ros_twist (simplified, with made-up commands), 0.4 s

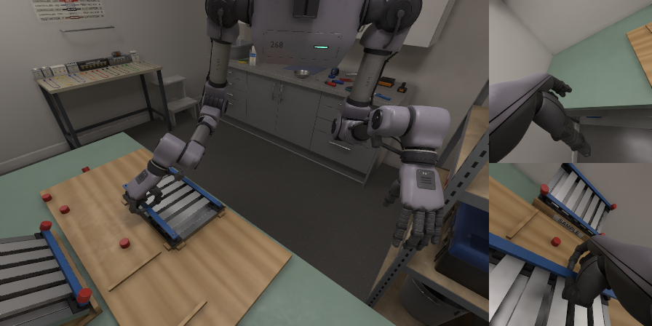R 375 -412 57, 1 -7 -100, 75 -66 5, 5, tips 16 31 108, 22 57 110, 5 45 63, -12 43 56, -28 40 51. L 410 260 214, 0 0 -100, -100 0 0, 96, tips 15 12 123, 26 -105 124, 5 -106 125, -16 -106 122, -40 -102 103. Base. Camera 825 -12 634, -79 -15 -60, -20 98 2

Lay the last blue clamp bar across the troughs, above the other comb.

right_twist: {linear: {x: -0.002, y: -0.001, z: -0.007}, angular: {x: 0.02, y: 0.00, z: -0.02}}
right_gripper: {position: 0.000}
right_thumb: {thumb_x: 0.000, thumb_y: 0.000, thumb_z: 0.000}
right_index: {index_x: 0.000, index_y: 0.000, index_z: 0.000}
right_middle: {middle_x: 0.000, middle_y: 0.000, middle_z: 0.000}
right_ring: {ring_x: 0.000, ring_y: 0.000, ring_z: 0.000}
right_little: {little_x: 0.000, little_y: 0.000, little_z: 0.000}
left_twist: {linear: {x: 0.000, y: 0.000, z: 0.000}, angular: {x: 0.00, y: 0.00, z: 0.00}}
left_gripper: {position: 0.096}
left_thumb: {thumb_x: 0.000, thumb_y: 0.000, thumb_z: 0.000}
left_index: {index_x: 0.000, index_y: 0.000, index_z: 0.000}
left_middle: {middle_x: 0.000, middle_y: 0.000, middle_z: 0.000}
left_ring: {ring_x: 0.000, ring_y: 0.000, ring_z: 0.000}
left_little: {little_x: 0.000, little_y: 0.000, little_z: 0.000}
cmd_vel: {linear: {x: 0.000, y: 0.000}, angular: {z: 0.000}}
